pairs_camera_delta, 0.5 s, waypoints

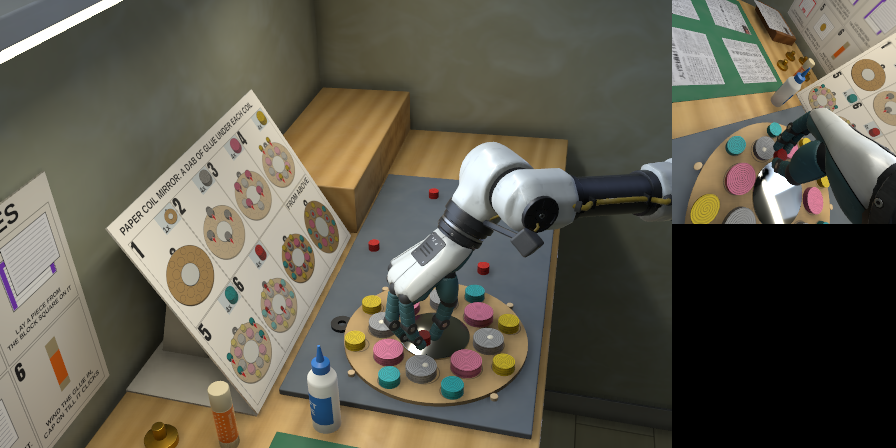R 113 142 931, 7 85 53, -94 23 -25, 10, tips 16 33 124, 24 56 125, 7 59 125, -10 43 56, -22 42 50. Base. Camera 684, -7 -85 -53

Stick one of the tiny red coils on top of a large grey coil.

position x=-1 y=+23 z=-10 rotation rx=-0.1 ry=-0.1 rz=+0.0 grip=-10 thumb thumb_x=+1 thumb_y=+11 thumb_z=-3 index index_x=-1 index_y=-6 index_z=-2 middle middle_x=+0 middle_y=-6 middle_z=-2 ring ring_x=+0 ring_y=+0 ring_z=+0 little little_x=+0 little_y=+0 little_z=+0 | base forward=+0 left=+0 turn_left=+0.0
